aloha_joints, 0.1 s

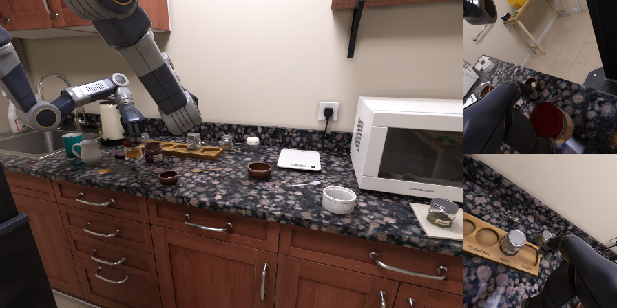R joints 11 36 -48 86 -1 -86 48, 559 -79 192, -2 -1 -100, 98 -20 -1, 79, tips 15 -1 124, 23 94 126, 6 94 125, -10 40 66, -21 39 60. L joints 6 27 -17 74 45 -109 -100, 420 80 123, 0 -1 -100, 50 87 0, 57, tips 15 -9 125, 24 -82 125, 6 -81 125, -10 -42 56, -22 -42 51. Torso joints 825. Base. Camera -317 -605 409, 88 33 -35, 35 -94 -1
[0.110, 0.473, -0.301, 1.295, 0.789, -1.906, -1.738, 0.60, 0.015, -0.009, 0.125, 0.024, -0.082, 0.125, 0.006, -0.081, 0.125, -0.010, -0.042, 0.056, -0.022, -0.042, 0.051, 0.191, 0.634, -0.837, 1.495, -0.014, -1.508, 0.839, 0.83, 0.015, -0.001, 0.124, 0.023, 0.094, 0.126, 0.006, 0.094, 0.125, -0.010, 0.040, 0.066, -0.021, 0.039, 0.060, 0.825, 0.000, 0.000, 0.000]

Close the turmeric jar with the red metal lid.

[0.110, 0.472, -0.300, 1.296, 0.791, -1.905, -1.739, 0.44, 0.017, -0.047, 0.117, 0.022, -0.062, 0.122, 0.006, -0.064, 0.121, -0.010, -0.042, 0.057, -0.022, -0.042, 0.051, 0.191, 0.633, -0.837, 1.498, -0.014, -1.509, 0.839, 0.83, 0.015, -0.001, 0.125, 0.023, 0.094, 0.126, 0.006, 0.094, 0.125, -0.010, 0.040, 0.066, -0.021, 0.039, 0.060, 0.825, 0.000, 0.000, 0.000]
